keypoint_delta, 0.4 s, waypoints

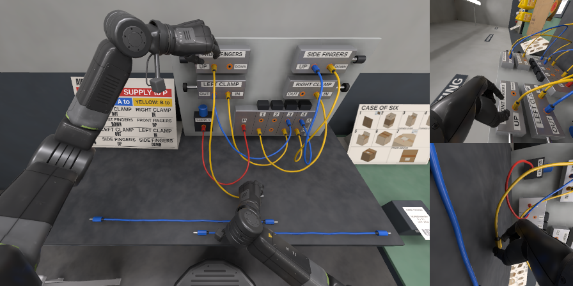R 158 600 278, 66 70 25, -30 -6 95, 1, tips 21 37 124, 15 62 127, 7 45 63, -10 43 56, -22 42 51. L -20 213 515, 23 64 73, -94 34 0, 14, tips 15 -26 124, 15 -67 126, 6 -44 74, -10 -41 66, -22 -40 59. Base. Head 0 48. Camera 619, 0 74 67, 100 0 0

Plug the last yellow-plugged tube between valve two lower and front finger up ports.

R500503500498500505501500496t499509497i501488496m500500500r500500500l500500500 L500500500496501500504498500t500500500i500500500m500500500r500500500l500500500 B500500500
